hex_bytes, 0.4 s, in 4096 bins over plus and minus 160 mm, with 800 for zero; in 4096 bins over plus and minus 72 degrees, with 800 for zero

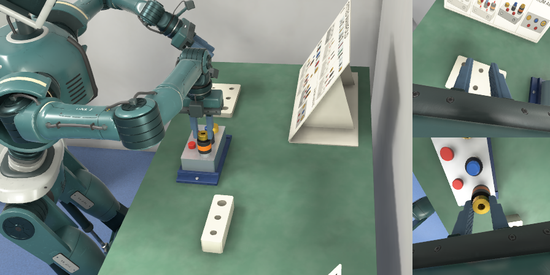R -72 812 1167, 1 100 0, 98 -1 -21, 27. L -50 768 1537, 76 64 -5, -7 0 -100, 28. Base. Camera 1799, -5 58 82, 100 8 0

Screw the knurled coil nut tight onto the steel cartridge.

8008008008007FDD4CDBE800800800800800800BFE800800800
